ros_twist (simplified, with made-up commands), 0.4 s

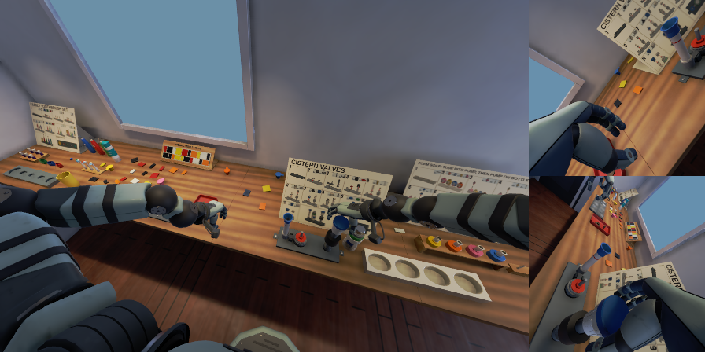R 518 -140 208, 0 0 -100, 50 87 0, 70, tips 13 -3 105, 18 79 106, 4 81 106, -11 79 102. L 420 275 193, 0 1 -100, -100 8 0, 28, tips 13 -19 105, 20 -59 105, 5 -60 105, -8 -34 55. Base. Head 16 44. Camera 133 24 753, 69 20 -70, 28 -96 0

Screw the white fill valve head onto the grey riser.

right_twist: {linear: {x: 0.004, y: -0.002, z: -0.049}, angular: {x: 0.00, y: -0.01, z: 0.61}}
right_gripper: {position: 0.069}
right_thumb: {thumb_x: 0.000, thumb_y: 0.000, thumb_z: 0.000}
right_index: {index_x: 0.000, index_y: 0.000, index_z: 0.000}
right_middle: {middle_x: 0.000, middle_y: -0.003, middle_z: 0.000}
right_ring: {ring_x: 0.000, ring_y: 0.000, ring_z: 0.000}
left_twist: {linear: {x: 0.000, y: 0.000, z: 0.000}, angular: {x: 0.00, y: 0.00, z: 0.00}}
left_gripper: {position: 0.028}
left_thumb: {thumb_x: 0.000, thumb_y: 0.000, thumb_z: 0.000}
left_index: {index_x: 0.000, index_y: 0.000, index_z: 0.000}
left_middle: {middle_x: 0.000, middle_y: 0.000, middle_z: 0.000}
left_ring: {ring_x: 0.000, ring_y: 0.000, ring_z: 0.000}
cmd_vel: {linear: {x: 0.000, y: 0.000}, angular: {z: 0.000}}
head: {pan: 0.00, tilt: 0.00}
